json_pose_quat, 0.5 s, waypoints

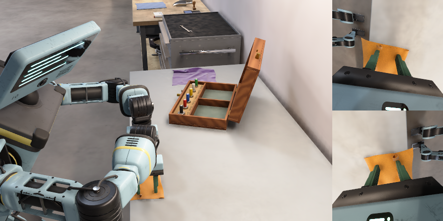R 482 -102 14, 0 3 -100, -100 0 0, 46. L 478 85 14, -1 -3 -100, 100 1 -1, 46. Base. Camera 494 -1037 794, 6 88 -47, 100 -9 -4
{"right": {"position": [0.482, -0.102, 0.014], "rotation": [0.009, -0.709, 0.705, 0.013], "gripper": 0.046}, "left": {"position": [0.478, 0.085, 0.014], "rotation": [0.008, 0.703, 0.711, -0.015], "gripper": 0.046}, "base": [0.000, 0.000, 0.000]}

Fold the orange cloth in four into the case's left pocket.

{"right": {"position": [0.451, -0.103, 0.012]}, "left": {"position": [0.447, 0.085, 0.012], "rotation": [0.008, 0.703, 0.711, -0.016]}}
